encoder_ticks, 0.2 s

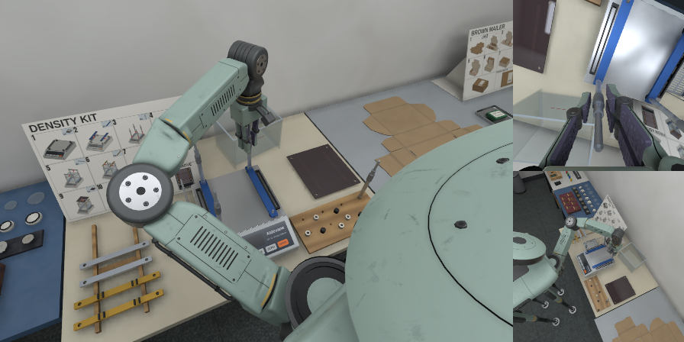R joints -33 115 76 98 63 100 104, 663 -173 1011, -1 0 -100, -9 100 0, 23. Torso joints 605. Base. Camera 207 156 1542, 51 -40 -76, -60 -80 1
1671,3352,2909,3161,2763,3182,3236,23,605,0,0,2048

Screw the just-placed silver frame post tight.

1669,3355,2908,3161,2761,3179,2907,23,604,0,0,2048
